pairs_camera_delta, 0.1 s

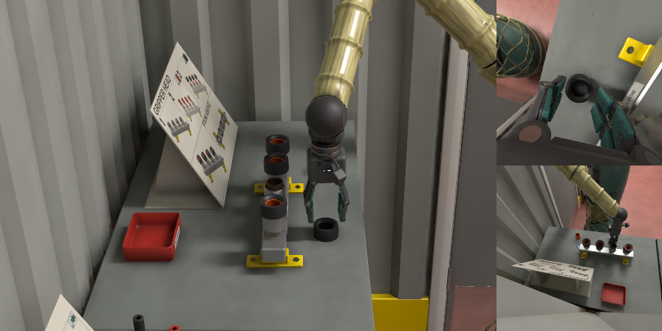R 172 99 1833, 4 87 49, -100 4 2, 56. Camera 1918, -4 -87 -50

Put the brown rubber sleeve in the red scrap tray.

position x=-1 y=-42 z=-23 rotation rx=+0.1 ry=+0.0 rz=-0.2
